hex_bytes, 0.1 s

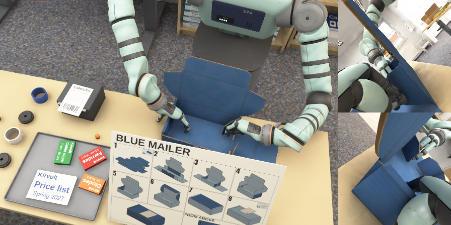R 26 923 549, -2 100 -5, 95 0 -33, 81, tips 13 -11 103, 18 89 104, 3 90 105. L 213 907 511, -52 84 18, 79 55 -28, 0, tips 11 -42 102, 18 -37 104, 3 -39 103. Base. Camera 1717, 1 84 54, 100 -2 0

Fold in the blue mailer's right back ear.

8008008008008008000008008008008008008008008008008337D38227E8802803FFF800800800800800800800800800800800800
